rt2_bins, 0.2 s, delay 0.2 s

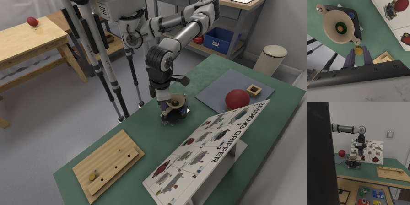R 606 -160 141, 1 -1 -100, 83 -56 1, 24. Base. Camera 887 -409 618, -51 38 -77, 67 73 -9

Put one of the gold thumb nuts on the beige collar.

0 128 128 128 128 128 128 223 128 128 128
